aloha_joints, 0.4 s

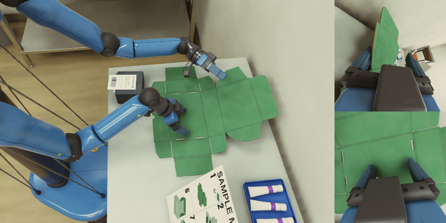R joints -22 13 100 -13 -80 21, 599 -54 901, 58 0 -82, 0 -100 0, 94. L joints 4 35 51 84 -52 -35, 778 92 976, 66 -74 -12, -37 -47 80, 94. Torso joints 673. Base. Camera 482 -560 1827, 5 51 -86, 100 -9 0
[0.075, 0.613, 0.892, 1.463, -0.914, -0.614, 1.00, -0.390, 0.224, 1.750, -0.223, -1.398, 0.359, 1.00, 0.673, 0.000, 0.000, 0.000]

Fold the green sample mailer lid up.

[0.101, 0.624, 0.891, 1.486, -1.034, -0.741, 1.00, -0.386, 0.223, 1.727, -0.209, -1.387, 0.350, 1.00, 0.673, 0.000, 0.000, 0.000]
